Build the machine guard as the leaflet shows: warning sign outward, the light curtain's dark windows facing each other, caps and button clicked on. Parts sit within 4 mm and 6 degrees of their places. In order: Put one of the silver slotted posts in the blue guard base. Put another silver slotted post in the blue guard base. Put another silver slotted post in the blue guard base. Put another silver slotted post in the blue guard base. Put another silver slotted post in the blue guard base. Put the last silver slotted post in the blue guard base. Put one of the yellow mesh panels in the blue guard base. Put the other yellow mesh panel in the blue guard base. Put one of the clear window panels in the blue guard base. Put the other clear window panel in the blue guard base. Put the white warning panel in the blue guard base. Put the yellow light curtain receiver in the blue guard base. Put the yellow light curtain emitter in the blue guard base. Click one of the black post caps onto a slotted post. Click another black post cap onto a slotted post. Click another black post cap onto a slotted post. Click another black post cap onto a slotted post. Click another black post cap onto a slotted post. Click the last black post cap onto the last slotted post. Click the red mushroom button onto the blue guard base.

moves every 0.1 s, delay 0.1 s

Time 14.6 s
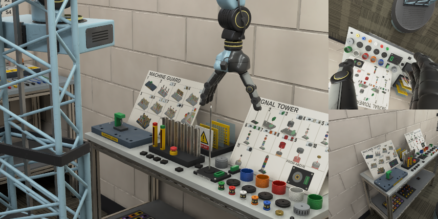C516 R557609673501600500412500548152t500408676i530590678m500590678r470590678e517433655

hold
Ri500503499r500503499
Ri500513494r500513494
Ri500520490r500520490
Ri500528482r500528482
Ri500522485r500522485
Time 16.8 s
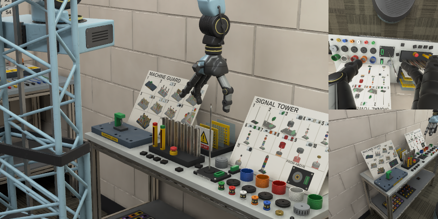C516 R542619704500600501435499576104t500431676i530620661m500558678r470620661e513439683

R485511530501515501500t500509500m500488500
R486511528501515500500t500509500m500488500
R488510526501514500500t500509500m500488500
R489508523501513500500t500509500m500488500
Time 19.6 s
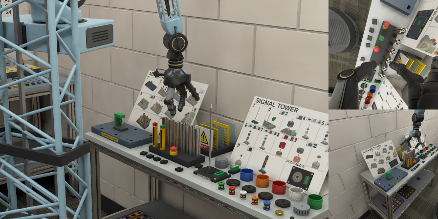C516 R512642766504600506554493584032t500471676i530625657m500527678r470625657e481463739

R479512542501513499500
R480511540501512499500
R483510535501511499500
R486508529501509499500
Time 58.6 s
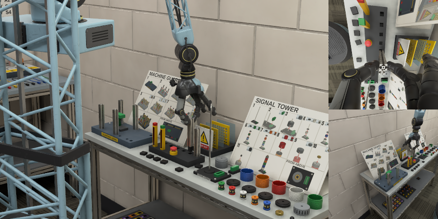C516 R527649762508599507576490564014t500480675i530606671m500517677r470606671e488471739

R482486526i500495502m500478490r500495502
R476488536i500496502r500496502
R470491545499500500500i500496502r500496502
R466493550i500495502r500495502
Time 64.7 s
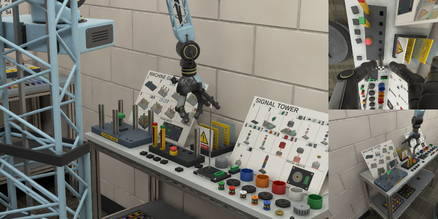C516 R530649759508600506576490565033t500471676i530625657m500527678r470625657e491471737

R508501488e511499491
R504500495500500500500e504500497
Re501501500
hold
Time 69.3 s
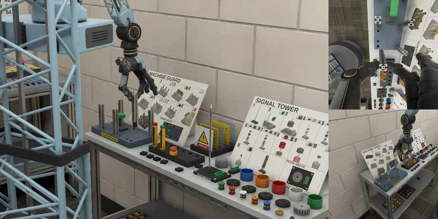C516 R467638800507600504576492565013t500480675i530595676m500517677r470595676e423467758

R499518501
R500508500
R500503499
hold
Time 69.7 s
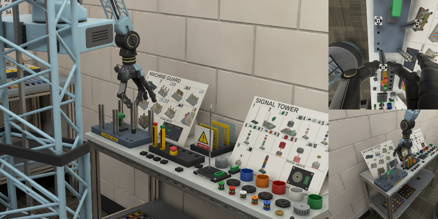C516 R466645801507600505576492564013t500480675i530595676m500517677r470595676e424473760

hold
R497504498
R494510495
R493514494
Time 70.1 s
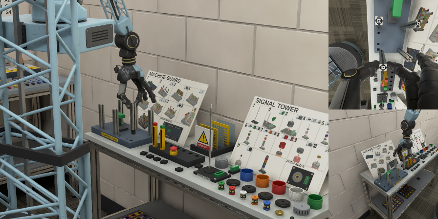C516 R465646800507600505576492564013t500480675i530595676m500517677r470595676e425474760

R494515494
R496514496
R499512498
R501511500
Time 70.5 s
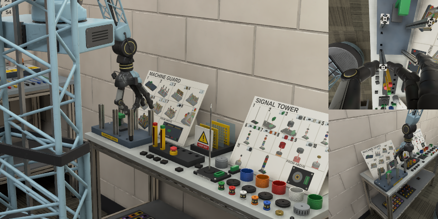C516 R463653798507600505576492565013t500480675i530595676m500517677r470595676e426477762

R500513500
R500513500
R500511500
R500506499
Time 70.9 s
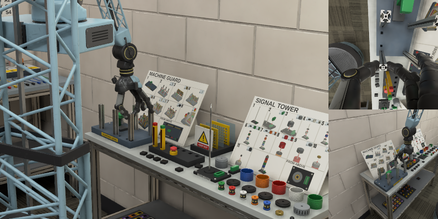C516 R463658799507600505576492564013t500480675i530595676m500517677r470595676e427482763

R500502499
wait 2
Rt500511496m500483493
R500500500t500499500m500499500
Rm500501500
R500500500
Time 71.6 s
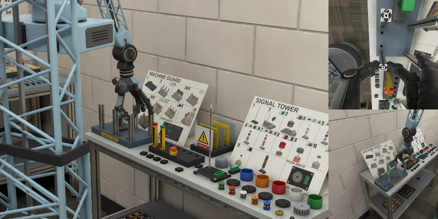C516 R463659798507600505576491564016t500479675i530595676m500518677r470595676e428483763

Rt500499500
R500498500m500500499
R500493500t500496500m500503500
R500487500
R500484500
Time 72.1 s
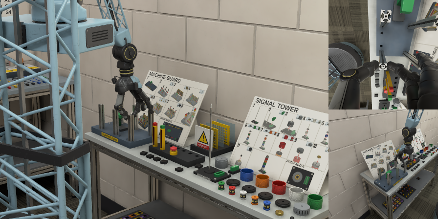C516 R463657798507600505576491564021t500476675i530595676m500520677r470595676e428482763

R500484500i500513493m500503500r500513493
R500490500i500517491m500503501r500517491
Rt500499501i500518489r500518489
Ri500514490r500514490
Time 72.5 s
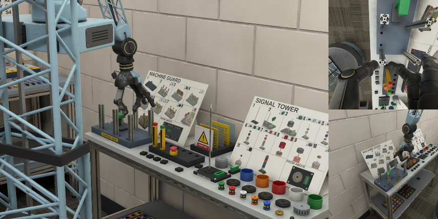C516 R463652798507600505576491564026t500474675i530611668m500524678r470611668e426477761

Ri500510492r500510492
Rt500499500i500509493m500501500r500509493
Rt500490503i500501499m500510503r500501499
Rt500469507i500488508m500531506r500488508
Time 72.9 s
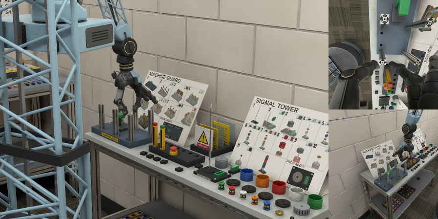C516 R463652798507600505576491564031t500472676i530621660m500526679r470621660e426477762

Rt500447504i500479514m500545504r500479514
Rt500444498i500474515m500555497r500474515
Rt500461494i500480510r500480510
Rt500479494
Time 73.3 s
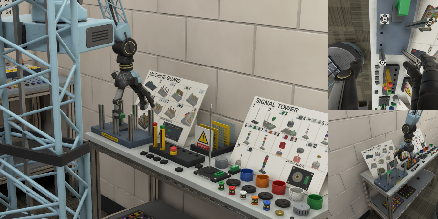C516 R463652798507600505576492564131t500422681i530599675m500577682r470599675e426477762

Rt500489495m500508497
Rt500493497
Rt500498499i500497501m500499500r500497501
R502498499t500504500i500494501m500495500r500494501
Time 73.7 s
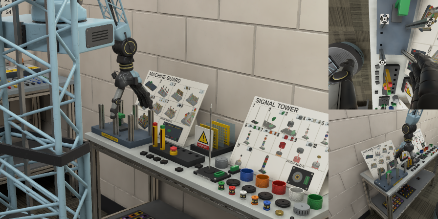C516 R463652798507600505576491564152t500407676i530590678m500590678r470590678e426477762

R504496499t500509500i500491500m500492500r500491500
R507495499t500511500i500489500m500490500r500489500
R509495498t500510499i500489499m500490499r500489499
R513496498t500508500i500490500m500490500r500490500
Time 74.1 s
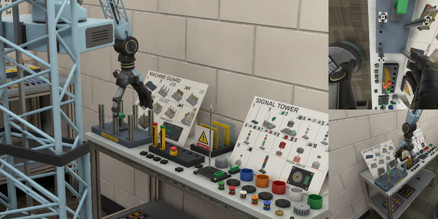C516 R465650798507600505576491564139t500418676i530579678m500580679r470579678e427476761

R516497498t500507500i500490500m500490500r500490500
R519498497t500506500i500489500m500489500r500489500
R521499496t500507499i500488500m500489500r500488500
R523499496t500507499i500488500m500489500r500488500e515500498
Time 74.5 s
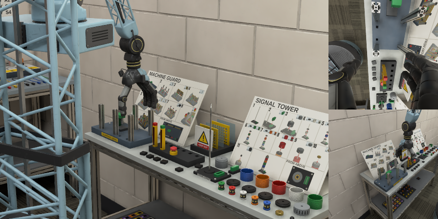C516 R472649797507600505576491564118t500426677i530566678m500567678r470566678e432475761

R525499495501500499500t500508499i500489500m500489500r500489500e517500498
R525499495t500509500i500489500m500488500r500489500
R526499495t500509500i500489500m500488500r500489500
R524500496t500510500i500488500m500488500r500488500
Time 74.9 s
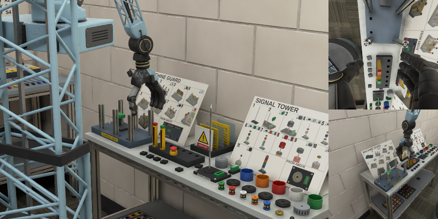C516 R482649795508600506576490564096t500434676i530553678m500553678r470553678e439475760

R522500497t500511500i500488500m500489500r500488500
R520500497501500499500t500511500i500488500m500488500r500488500
R519500496t500510500i500488500m500488500r500488500
R517500497t500510500i500488500m500488500r500488500
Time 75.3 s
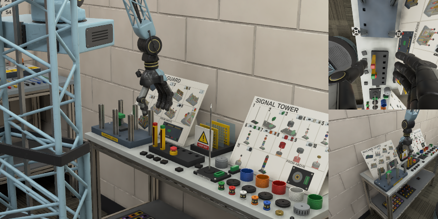C516 R492649794509599506576489564071t500446676i530539678m500540678r470539678e447475758

R516500498t500511500i500488500m500488500r500488500
R514501498t500512500i500488500m500488500r500488500
R513501497t500512500i500488500m500488500r500488500
R512500497501500500500t500512500i500495500m500493500r500495500
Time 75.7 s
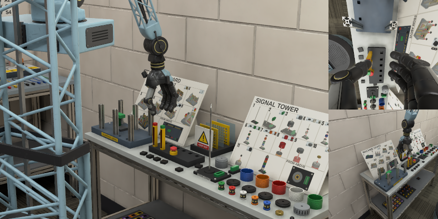C516 R498649793509599506576489564045t500458676i530525678m500526678r470525678e452476757

R511500498t500512500i500495500m500494500r500495500
R510500499t500512500i500497500m500496500r500497500
R510500499500500499500t500512500
R509500499t500505500i500499500r500499500
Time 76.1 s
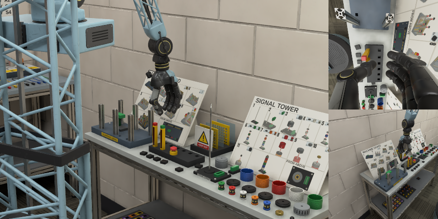C516 R503649792509599507576489564024t500471676i530518678m500518678r470518678e457476756

R508500498t500506498i500496499m500496499r500496499
R508500498t500502500i500499500m500499500r500499500
R508501499t500505500
R508501499501500500500m500501500
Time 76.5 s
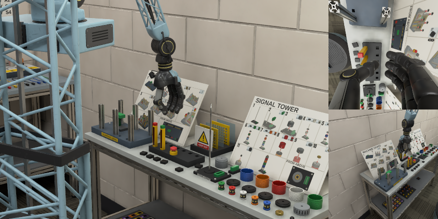C516 R506649791509599507576488564016t500477675i530516678m500516678r470516678e458477756

R508501498t500503499i500498499m500499499r500498499
R509500498t500502500i500501500m500501500r500501500
R508500498i500501500r500501500
R509500499500500499500
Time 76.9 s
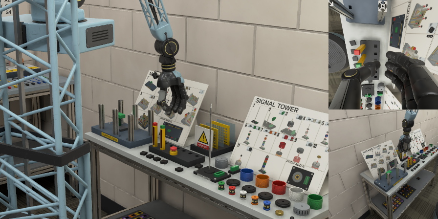C516 R510650791509599508576488564012t500481675i530516678m500516678r470516678e463477755

R511501498
R512501498
R513501497
R514502498501500500500
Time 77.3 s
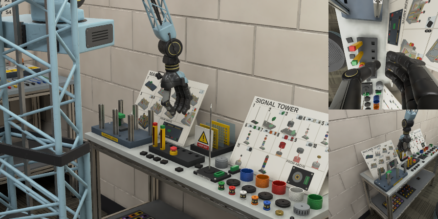C516 R514650790510599508575487564013t500481676i530517678m500517678r470517678e464478754

R515502497
R517502497
R517502497
R519502497501500499500
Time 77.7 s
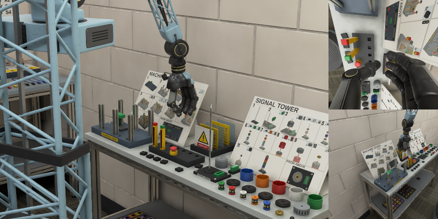C516 R521651789510599509575487564013t500481676i530517678m500517678r470517678e469480753

R521502496
R523503496e512507496
R525503496
R525504496500499499500
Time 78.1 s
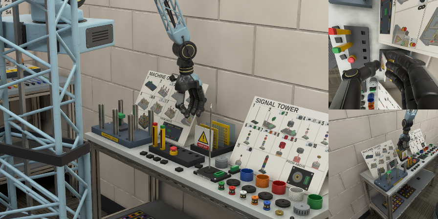C516 R530652787511599509575485564013t500481676i530517678m500517678r470517678e475482751

R526504496
R524504495501500499500
R522504496
R519504496
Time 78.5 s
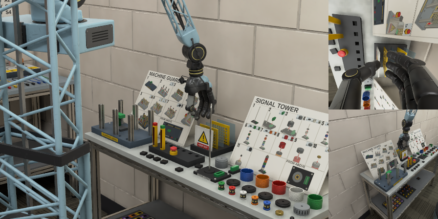C516 R540654786512599510575484564013t500481676i530517678m500517678r470517678e481486749

R517505497
R514504498
R511504498
R508504499
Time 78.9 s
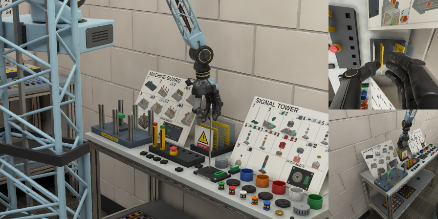C516 R547656784512599510575484564013t500481676i530517678m500517678r470517678e485489747

R504505499
R502503500
hold
hold
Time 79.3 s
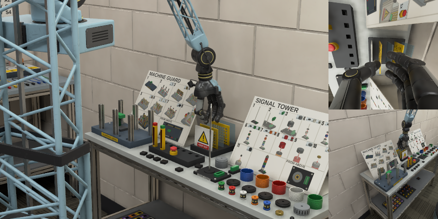C516 R549657784512599510575484564013t500481676i530517678m500517678r470517678e487491746

hold
R498505498502500498500
R497509496504500497500
R498514496
R500515499501500499500t500501500i500499500m500498500r500499500
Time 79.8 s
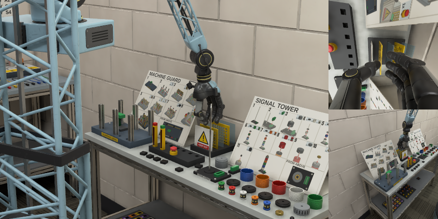C516 R548659784515598513575481564013t500481676i530517678m500517678r470517678e489491745

R499515501t500505500i500495500m500495500r500495500
R500511501
R500506498i500495500m500495500r500495500
Rt500505500i500495500m500495500r500495500
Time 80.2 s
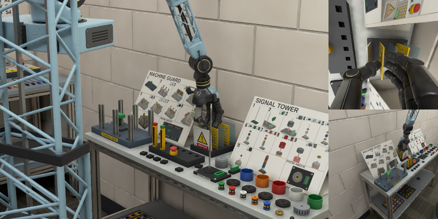C516 R548665784515598513574480564006t500484676i530514678m500513678r470514678e491496744

Ri500495500m500495500r500495500
Rt500499500i500495500m500495500r500495500
Rt500508496i500496498m500496498r500496498
Rt500518491i500493496m500492496r500493496
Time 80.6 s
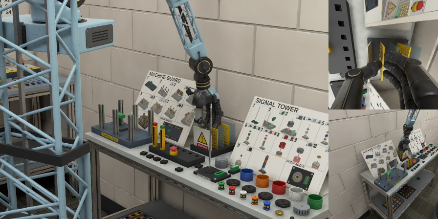C516 R548665783515598514574480564001t500485676i530510679m500510679r470510679e491496744

R500499500t500526486i500490494m500489494r500490494
R500493500t500524488r500490495
R500486500i500489495m500488494r500489495
R500475500
